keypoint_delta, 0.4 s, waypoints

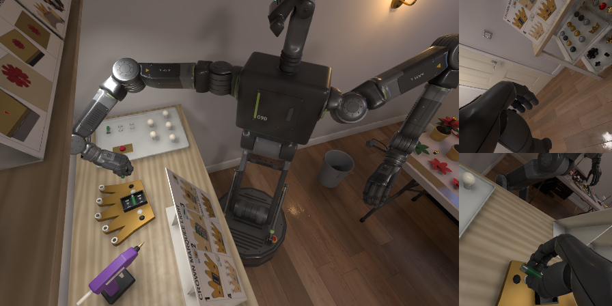R -393 783 558, 1 100 0, 99 -1 11, 10, tips 15 35 124, 24 60 125, 6 60 125, -10 43 56, -22 42 51. L 580 734 442, 14 89 -43, 85 11 52, 60, tips 15 -9 124, 21 -84 125, 4 -84 125, -12 -85 122, -27 -84 111. Base. Camera 896, 4 75 66, 100 -5 0

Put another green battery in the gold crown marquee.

R523527414510499492486500505t501510497i499495499m501496499r500499501l500500500 L500500500496499498504500503t500500500i500501500m500500500r500499500l499497498 B500500500
